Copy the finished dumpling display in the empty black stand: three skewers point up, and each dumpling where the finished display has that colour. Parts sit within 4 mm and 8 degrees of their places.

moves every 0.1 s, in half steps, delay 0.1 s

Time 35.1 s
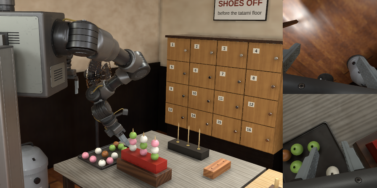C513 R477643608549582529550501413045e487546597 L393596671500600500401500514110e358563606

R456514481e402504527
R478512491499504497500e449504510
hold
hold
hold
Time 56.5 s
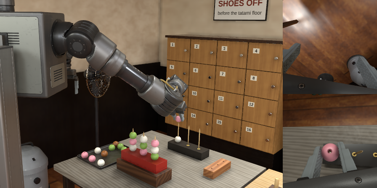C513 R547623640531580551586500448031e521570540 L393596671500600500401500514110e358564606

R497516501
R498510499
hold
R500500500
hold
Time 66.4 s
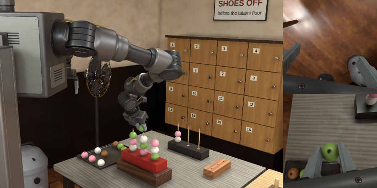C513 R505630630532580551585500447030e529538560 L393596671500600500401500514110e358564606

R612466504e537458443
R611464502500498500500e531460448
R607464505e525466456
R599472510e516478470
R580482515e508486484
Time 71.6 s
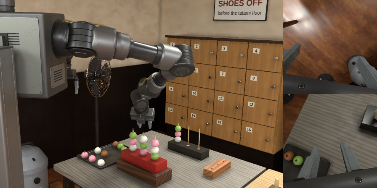C513 R499628626511580559598500482040e534535550 L393596671500600500401500514110e358564606

R383510481499468502500
R383516470500468500500
R385520458500468500500
R395526445500468500500e478542513
R402530437500470500500e478546507
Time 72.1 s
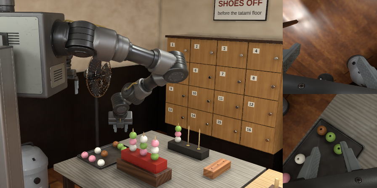C513 R467632617493580560599500512040e528545558 L393596671500600500401500514110e358564606

R410536427500472500500e479554494
R416538423499472502500e478562485
R423540426501476503500e474566484
R431538439502482501500e470564489
R449530461500490500500
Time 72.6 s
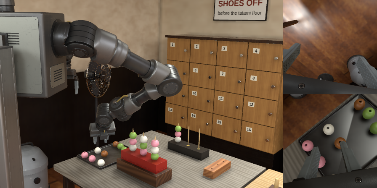C513 R447640601480580556594500533040e523557556 L393596671500600500401500514110e358564606

R467522481500496500500
R483512494
hold
hold
hold
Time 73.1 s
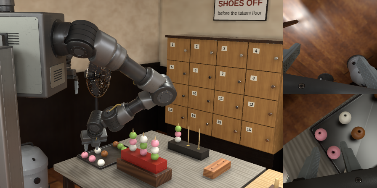C513 R439645595478580556593500537040e518565555 L393596671500600500401500514110e358564606

hold
R499508502
R501520503
R500536504
R502544505
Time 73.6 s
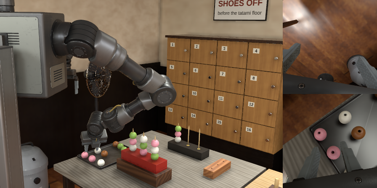C513 R439647596478580556593500537040e518565556 L393596671500600500401500514110e358564606

R501544503
R499536502
R499524502
R500516500
hold
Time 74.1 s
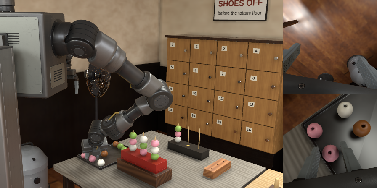C513 R440656597478580556593500537040e514570555 L393596671500600500401500514110e358564606

hold
hold
R500500500500500500484
hold
hold
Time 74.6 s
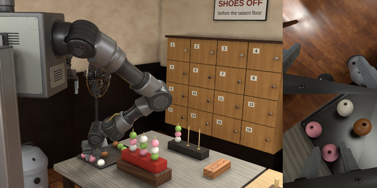C513 R440657597478580556593500537031e514570555 L393596671500600500401500514110e358564606

hold
R498492499
R498478499
R501454503500500500490
R507430505500502500500e526462506
R524416516500506500500e536444507
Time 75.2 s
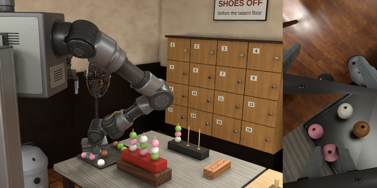C513 R440653597478580556593500537031e516568555 L393596671500600500401500514110e358564606

R547418533500514500500e542430508
R569428550500518500500
R581438557500522500500
R590444556500524500500
R598444552500526500500
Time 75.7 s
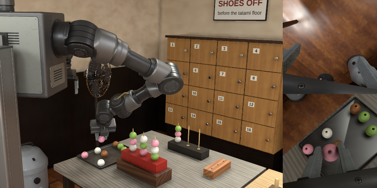C513 R452634605484580558597500526031e526551556 L393596671500600500401500514110e358564606

R605448544498526499500
R612454538498528499500e532432478
R616466527498528499500e529444468
R620474518500530500500e525456456
R620484510500530500500e523466451
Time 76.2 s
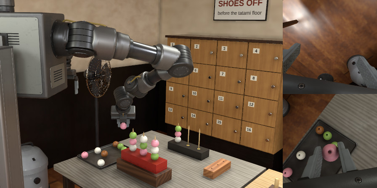C513 R479622616498580560600500503031e534534551 L393596671500600500401500514110e358564606

R618492504501530498500e520474454
R621498503501530498500e516480457
R621496501501530498500e513482460
R624498500500530500500e512484464
R625500497500528500500e508486469
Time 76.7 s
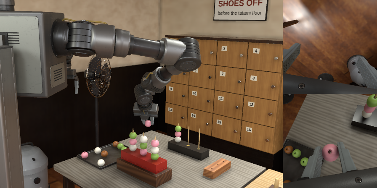C513 R509620618514580559597500477031e539527539 L393596671500600500401500514110e358564606

R627500497500528500500
R628500495500530500500
R621500501500526500500
R607498511501520498500
R585496519499512497500
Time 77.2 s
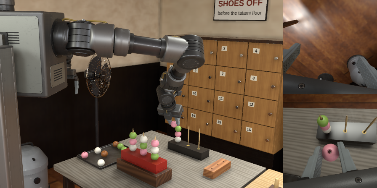C513 R541620618527580554589501454031e541525533 L393596671500600500401500514110e358564606

R554498521498506499500
R528498515
hold
hold
R498498499
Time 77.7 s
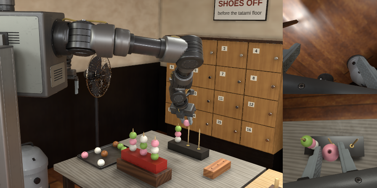C513 R554620622530580551586500449031e540525536 L393596671500600500401500514110e358564606

hold
R499500502
R503500510
R508502518
R516502532
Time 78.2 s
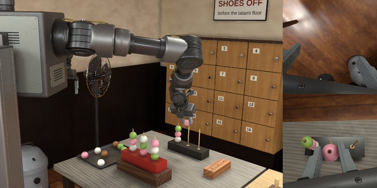C513 R555620623530580551586500449031e540526537 L393596671500600500401500514110e358564606

R522504538
R518510532
R509518516
R502520505
R498518499
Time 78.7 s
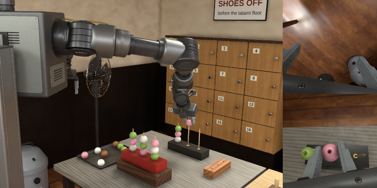C513 R559623630530580551586500449031e538529544 L393596671500600500401500514110e358564606

R498512499
hold
hold
hold
R498512499e497500507
R498526499
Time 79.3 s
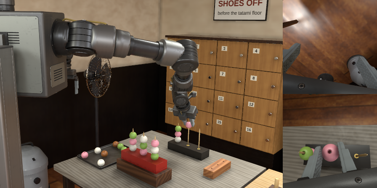C513 R558625630530580551586500449031e537530545 L393596671500600500401500514110e358564606

R497546501
R497558503
R497566501
R498566499
R499560497
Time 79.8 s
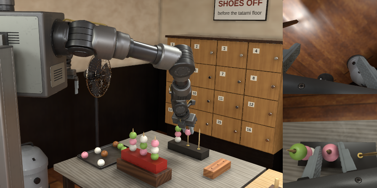C513 R558638630530580551586500449031e533538551 L393596671500600500401500514110e358564606

R499554497
R500538500
R498524499503500499515
hold
R498502499500500500500
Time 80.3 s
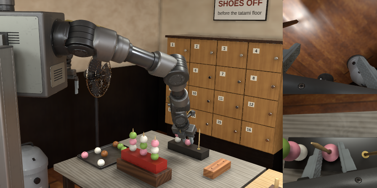C513 R558649630531580552586500449037e530545553 L393596671500600500401500514110e358564606

hold
hold
hold
R495492492
R488482480500500500495
R474464462500498500500
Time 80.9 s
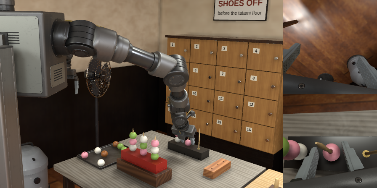C513 R558649629531580552586500449046e530545553 L393596671500600500401500514110e358564606

R457454451500494500500
R438462461500482500500
R422478481500470500500e516474474
R418494501500462500500e507486494
R420500512500460500500
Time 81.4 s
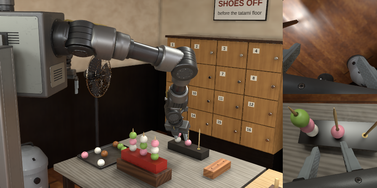C513 R546640621525580555591500459041e537536542 L393596671500600500401500514110e358564606

R423504518499460502500
R419506516499460502500
R420506519500462500500
R420506519500462500500
R420506519500460500500
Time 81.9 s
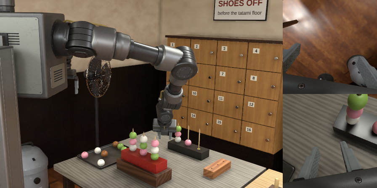C513 R526641625505580560600500492041e536536545 L393596671500600500401500514110e358564606

R421504517500460500500
R424504514500460500500
R423502511501460503500e486502531
R422504513501460503500
R421504517500462500500
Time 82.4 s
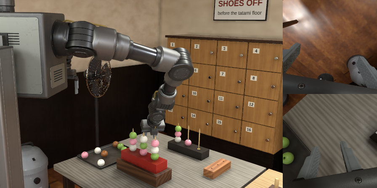C513 R506643628484580558596500526041e533538551 L393596671500600500401500514110e358564606

R421506517500462500500
R421502517500460500500
R424500514500460500500
R425500512500462500500
R425504510500466500500
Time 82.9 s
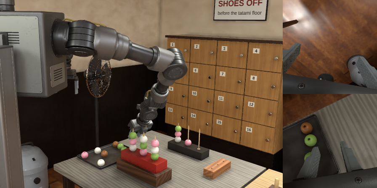C513 R486643632465580549582500558041e528539561 L393596671500600500401500514110e358564606

R426512508500472500500
R444514506500482500500
R463516503e479508526
R482510502e490504515
hold
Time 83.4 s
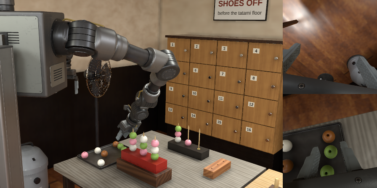C513 R470647634456580541568500573041e521542571 L393596671500600500401500514110e358564606

hold
hold
hold
R498508499
R496520499
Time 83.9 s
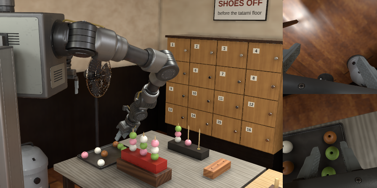C513 R470647634456580542569500573041e521542571 L393596671500600500401500514110e358564606

R496536499
R498546499
R498544499
R498536499
R500524500
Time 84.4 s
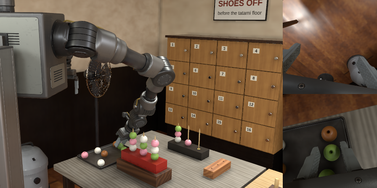C513 R469656634456580541568500573041e517549572 L393596671500600500401500514110e358564606

R499514502500500500500
hold
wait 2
R501500498500500500484
hold
hold
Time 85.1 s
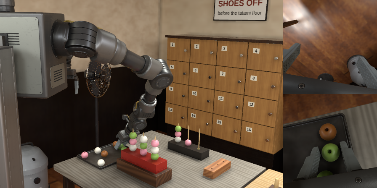C513 R469659634456580541568500573035e515552572 L393596671500600500401500514110e358564606

hold
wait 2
R498492499500500500492
R497480501
R502458501500502500500
R508434501500504500500
